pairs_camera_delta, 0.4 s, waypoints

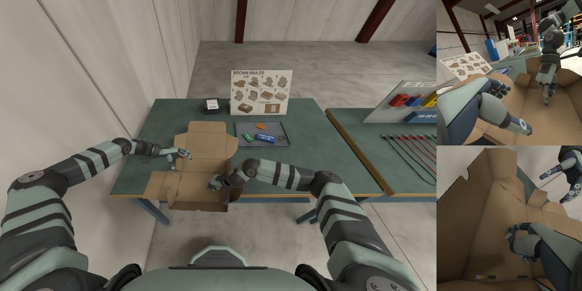R -3 215 710, 8 68 73, -83 -36 42, 0, tips 28 66 79, 24 92 102, 4 34 54, -8 31 50. L -167 85 679, 52 77 37, -77 61 -20, 76, tips 12 5 105, 18 -84 105, 3 -83 105, -10 -84 102. Base. Head 0 50. Camera 1558, 0 -64 -77

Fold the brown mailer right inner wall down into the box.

R: position x=+2 y=+3 z=+4 rotation rx=-0.5 ry=+1.1 rz=-0.5 index index_x=-2 index_y=+2 index_z=+0 middle middle_x=+0 middle_y=+0 middle_z=+0 ring ring_x=+0 ring_y=+0 ring_z=+0 | L: position x=-6 y=-15 z=+10 rotation rx=-10.1 ry=+1.0 rz=-14.3 grip=-1 thumb thumb_x=+0 thumb_y=+0 thumb_z=-1 index index_x=+0 index_y=+0 index_z=+0 middle middle_x=+0 middle_y=+0 middle_z=+0 ring ring_x=+0 ring_y=+0 ring_z=+0 | base forward=+0 left=+0 turn_left=+0.0 | head pan=-0.1 tilt=-0.1
